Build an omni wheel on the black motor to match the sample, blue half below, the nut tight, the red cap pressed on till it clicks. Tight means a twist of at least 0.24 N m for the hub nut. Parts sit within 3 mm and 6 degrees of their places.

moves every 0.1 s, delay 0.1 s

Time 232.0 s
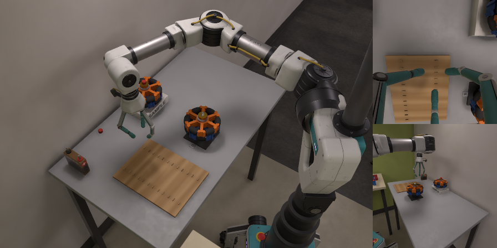C549 R452753458508600504587491549049t500469700i527515700m473515699e519675509

R470510516502459500500
R470510516502458500500
R470510516502458500500
R470510516502458500500
R470510516502458500500
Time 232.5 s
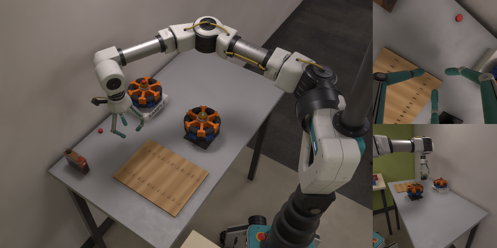C549 R439757466506599510544489589049t500469700i527515700m473515699e514677502

R470510516502458501500
R470510516502458501500
R470510516502459501500
R471510516502459501500
R471510516502458501500
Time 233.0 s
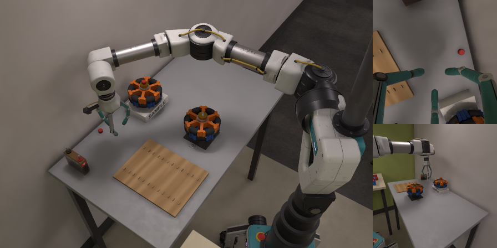C549 R426762473499599513487487598049t500469700i527515700m473515699e510680496

R471510517502458501500
R471511518502458502500
R472513517502459502500
R473515516502463502500
R476516514502469502500
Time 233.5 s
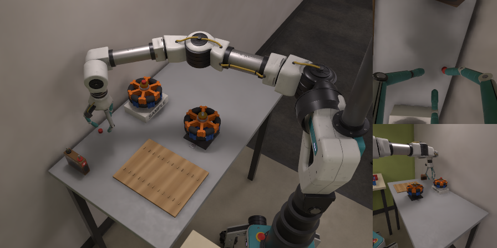C549 R412768480490599512434484573049t500469700i527515700m473515699e507685492

R484513509501479502500
hold
hold
R501498500
hold
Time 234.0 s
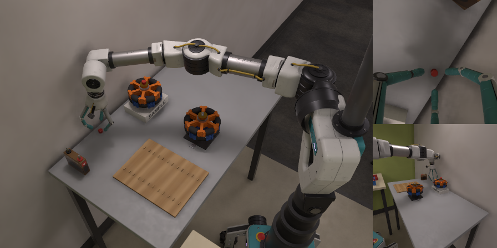C549 R406772483486598510419483556049t500469700i527515700m473515699e506689488

hold
R501505500t500505500i495498500m504498500
R501512501
R500520501t500505500i495498500m504498500
R500523501t500505500i496497500m504498500
R500520501t500505500i496497500m504498500
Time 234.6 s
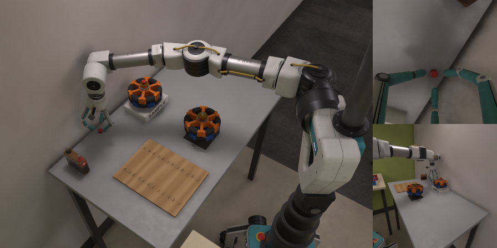C549 R406775484485598510419482556040t500474700i522513700m477513699e505691487

R500513501t500505500i496497500m504498500
R501507500t500505500i496497500m504498500
R501502499t500505500i496498500m504498500
Rt500505500i496498500m504498500
Rt500505500i496498500m504498500
